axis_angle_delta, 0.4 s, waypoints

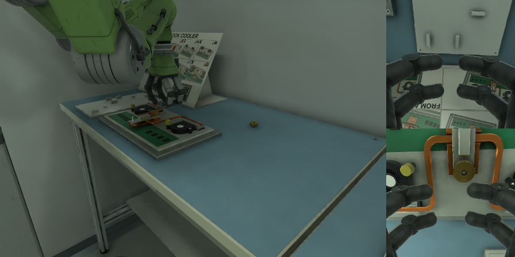R 335 17 60, -1 -2 -100, 0 100 -2, 34, tips 18 -25 131, 18 25 131, -18 24 131, -18 -24 130. L 463 317 106, 0 0 -100, -2 100 0, 15, tips 18 15 130, 18 -16 131, -18 -15 130, -18 15 130. Base. Camera -62 -585 283, 59 70 -39, 76 -65 -1

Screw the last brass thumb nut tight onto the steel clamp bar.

right position: 3.4 -3.2 0.2; rotation: 0.02 -0.03 1.00 30.0; gripper: 3.4; index: 0.0 0.0 0.0; middle: 0.0 0.0 0.0; ring: 0.0 0.0 0.0
left position: 0.0 0.0 0.0; rotation: 0.71 0.70 0.01 0.1; gripper: 1.5; thumb: 0.0 0.0 0.0; index: 0.0 0.0 0.0; middle: 0.0 -0.1 0.0; ring: 0.0 0.0 0.0
base: 0.0 0.0 0.0
